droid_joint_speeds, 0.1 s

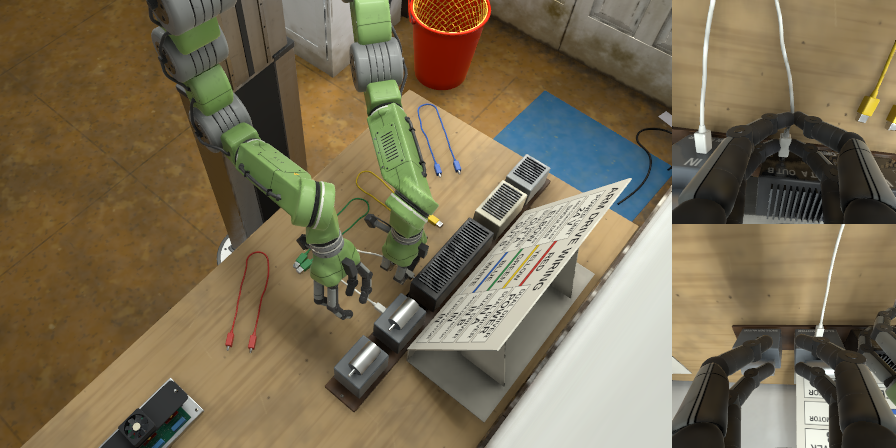R joints 10 -21 23 106 147 105 47, 448 -266 131, 35 -6 -93, 2 100 -6, 24, tips 18 -20 146, 18 20 147, -18 20 147, -18 -20 146. L joints -38 26 2 60 146 109 100, 456 -108 51, -3 0 -100, -11 99 0, 0, tips 19 15 145, 18 4 143, -18 -10 145, -18 12 146. Torso joints 845. Base. Camera 790 -643 1240, -36 38 -85, 75 66 -3

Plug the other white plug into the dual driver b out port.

[0.00, 0.02, 0.00, -0.02, 0.00, 0.00, 0.00, 0.81, 0.000, 0.000, 0.000, 0.000, 0.000, 0.000, 0.000, 0.000, 0.000, 0.000, 0.000, 0.000, 0.04, 0.17, -0.06, -0.20, 0.06, -0.12, 0.02, 1.00, 0.000, 0.000, 0.000, 0.000, 0.000, 0.000, 0.000, 0.000, 0.000, 0.000, 0.000, 0.000, 0.000, 0.000, 0.000, 0.00]
